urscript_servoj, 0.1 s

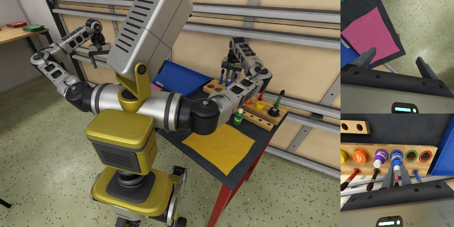R joints 93 39 -85 59 86 -93 34, 587 -319 136, 9 -2 -100, 24 97 0, 19. L joints 113 68 -93 93 -80 108 -132, 426 384 222, 0 0 -100, -36 93 0, 110. Torso joints 256. Base. Camera -349 -238 648, 72 22 -66, 27 -96 -3
servoj([1.6307, 0.6787, -1.4827, 1.0275, 1.4951, -1.6280, 0.5893]) # right
rq_move(212) # right
servoj([1.9680, 1.1794, -1.6202, 1.6206, -1.3978, 1.8771, -2.3055]) # left
rq_move(0) # left
set_torso([0.256])
set_base([0.000, 0.000, 0.0000])

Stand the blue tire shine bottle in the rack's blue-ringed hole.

servoj([1.6232, 0.6783, -1.4826, 1.0235, 1.4925, -1.6207, 0.5859]) # right
rq_move(224) # right
set_base([0.000, 0.000, 0.0002])
